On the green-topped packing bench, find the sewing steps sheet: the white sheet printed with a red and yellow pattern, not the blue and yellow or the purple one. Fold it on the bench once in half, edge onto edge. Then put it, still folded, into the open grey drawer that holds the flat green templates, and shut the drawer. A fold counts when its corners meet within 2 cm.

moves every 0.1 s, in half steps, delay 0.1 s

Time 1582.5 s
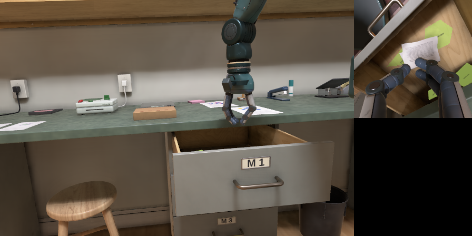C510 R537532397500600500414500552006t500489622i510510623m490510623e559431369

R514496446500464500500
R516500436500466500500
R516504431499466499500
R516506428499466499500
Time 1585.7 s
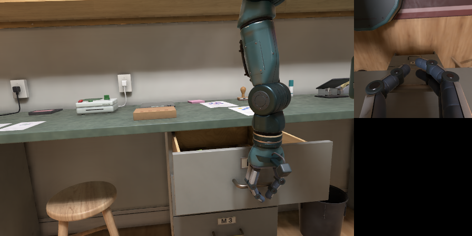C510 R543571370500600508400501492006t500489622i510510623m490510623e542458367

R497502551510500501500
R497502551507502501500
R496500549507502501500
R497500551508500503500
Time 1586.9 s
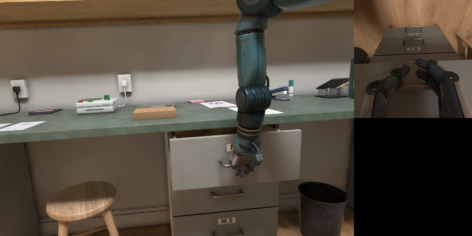C510 R540571402498596527400500491006t500489622i510510623m490510624e546461383

R496500549508502500500
R496500549508500503500
R497500548508500503500
R498500541507502501500
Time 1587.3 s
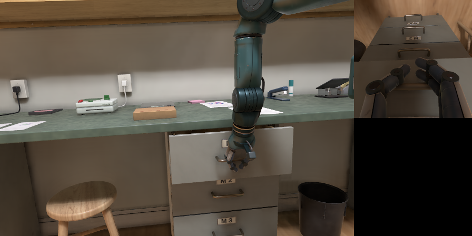C510 R539571414498594534400501491006t500489622i510510623m490509623e549463388

R500500531506502503500
R500498523504500501500
R500498514
R501500507501500501500
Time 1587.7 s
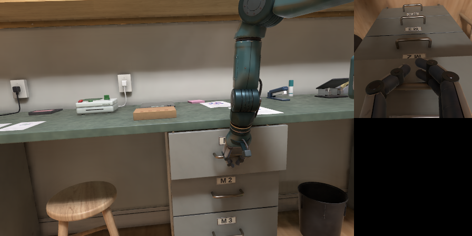C510 R539571420498593537400501492006t500489622i510510623m490510623e550464390

R501500501
hold
hold
hold
R501500501
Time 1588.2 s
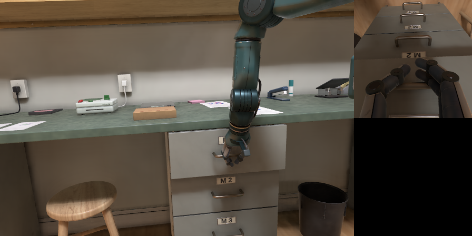C510 R539571421497593537400501491006t500489622i510510623m490509623e550464390

R501500504
R501500507
R501500507
R501500507m500500501
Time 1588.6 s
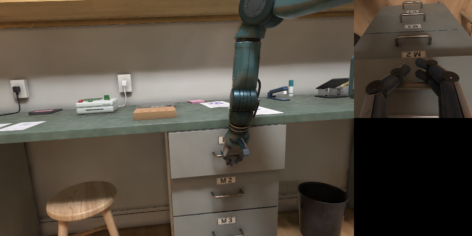C510 R538571423497593537400500492006t500489622i510510623m490509623e550464391

R503500506
R503500506
R503500506
R501500507
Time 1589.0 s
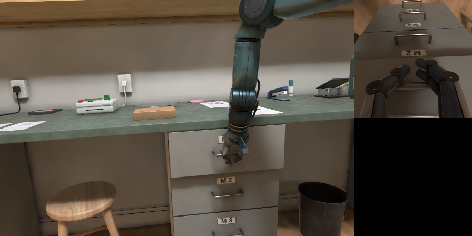C510 R538571424497593537400500491006t500489622i510510623m490510624e551464392

R500500506m500499499
R501500504
R503500506
R501500507
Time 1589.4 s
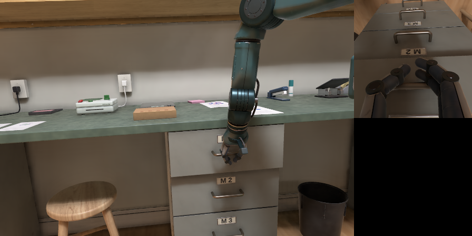C510 R538571426497593537400500491006t500489622i510510623m490509623e551464392

R501500507
R503500506
R503500506
R501500504
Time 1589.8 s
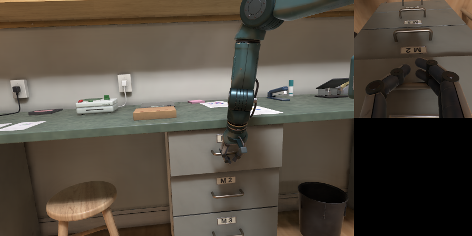C510 R538571427497593537400501491006t500489622i510510623m490510623e551465393

R500500506
R501500507
R501498507
R503498506m500501500
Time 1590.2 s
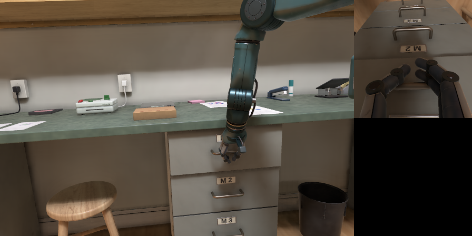C510 R538571429497593537400500492006t500489622i510510623m490509623e552465394

R503500506
R501500507
R500500506
R503500506
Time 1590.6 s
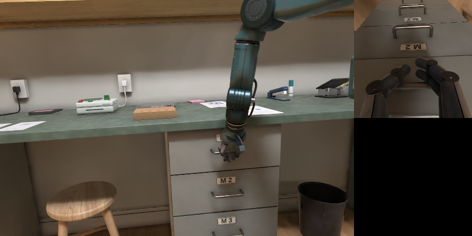C510 R538571430497593537400501492006t500489622i510510623m490510623e552465395

R503500506
R500500506
R500498506
R501498507
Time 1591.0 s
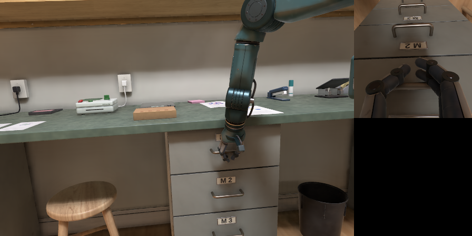C510 R538571431497593537400501491006t500489622i510510623m490509623e553466396

R503500511
R501498513m500501500
R504502499500500500500
R504500499501502501500m500502501
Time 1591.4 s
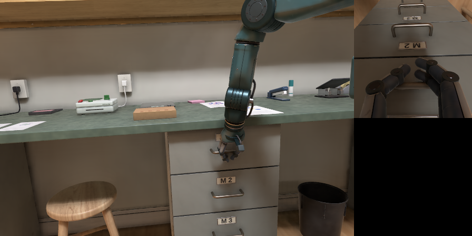C510 R537571431497593537400501490005t500489622i510510623m490508622e553466396

hold
Rm500502501
Rm500502501
hold
R503500500t500497500i500503500m500505501
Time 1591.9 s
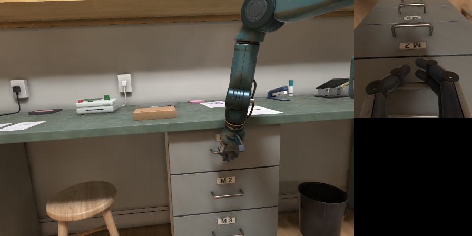C510 R538571431497593537400501491006t500489622i510510623m490509623e553466396

R504498490t500488500i500512500m500515500
R506498475t500480500i500520500m500526499
R506500458t500475500i500525500m500533498
R506498446t500473500i500528500m500529499
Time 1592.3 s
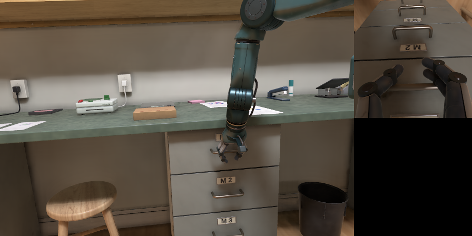C510 R538571428497593537400500491034t500476623i510523624m490526623e552465394

R509490443500502500500t500472500i500529500m500525500
R507480448t500475500i500525500m500520501
R507470453m500512501
R507464459i500510499m500508500
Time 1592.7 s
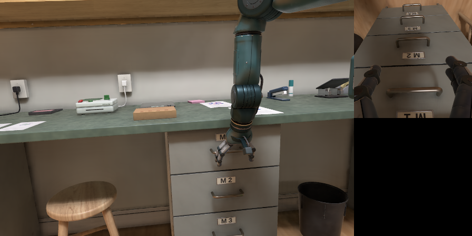C510 R539567416497593537400500492099t500443623i510556624m490557624e549460388

R507462462t500496499i500505499
R507462465t500497499
R506468469
R506476477
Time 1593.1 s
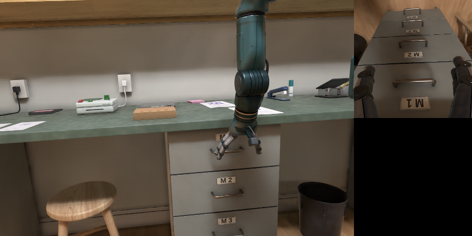C510 R540558409497593537400500492106t500437622i510562623m490563623e548451383

R504488487
hold
hold
hold
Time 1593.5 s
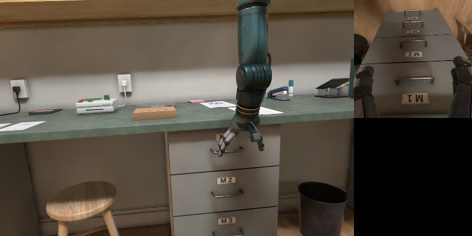C510 R540556406497593537400500492106t500436622i510562623m490563623e547447380

hold
hold
hold
hold
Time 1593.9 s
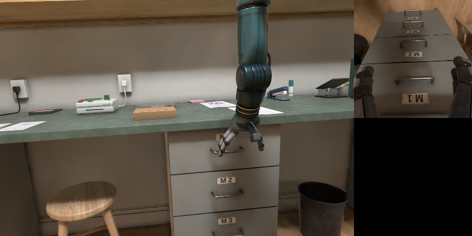C510 R540556406497593537400500492106t500436622i510562623m490563623e548447380

hold
hold
hold
hold
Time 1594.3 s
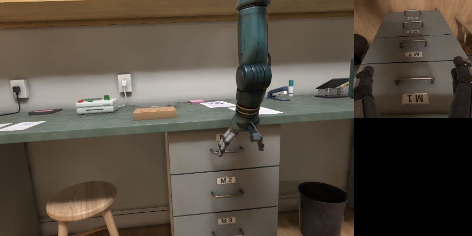C510 R540556406497593537400500492106t500436622i510562623m490563623e548447380

done
